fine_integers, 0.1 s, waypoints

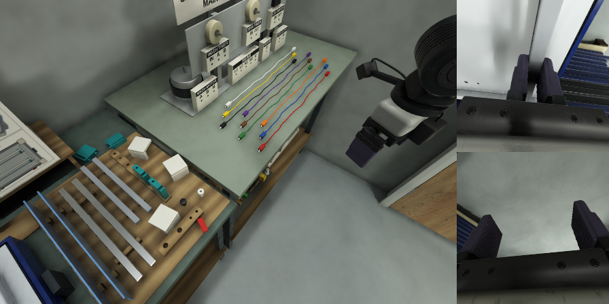R 309 -400 304, 0 0 -100, 0 -100 0, 94. L 299 514 171, 1 1 -100, -92 -38 -1, 15. Base. Head -29 53. Camera 224 -36 618, 52 -29 -80, -49 -87 0
30898,-40000,30362,31413,21,11,9400,29924,51362,17149,-26029,17417,-8,1531,0,0,0,-5118,9287

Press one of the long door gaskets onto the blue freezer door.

30897,-39992,30359,31408,24,1,9400,23592,48708,10950,-26136,17458,-37,0,-2,6,-1,-5118,9287
